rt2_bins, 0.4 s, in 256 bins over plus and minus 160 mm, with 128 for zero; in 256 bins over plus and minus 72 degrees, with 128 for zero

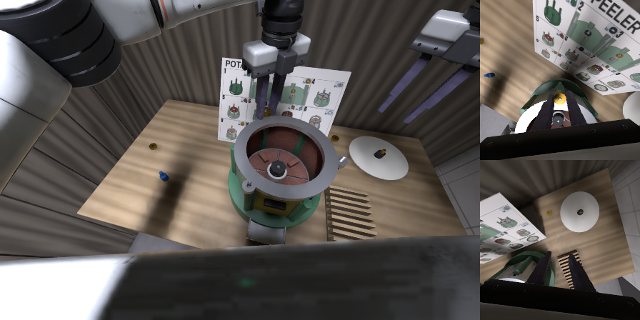R 427 -389 278, 0 0 -100, -73 -68 0, 44. L 493 -93 235, 0 0 -100, 42 -91 0, 29. Base. Head -3 56. Camera 141 -4 525, 56 -3 -83, -5 -100 0

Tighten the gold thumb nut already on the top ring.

0 128 128 128 128 128 128 167 128 128 128 128 128 45 255 128 128 128 128 128
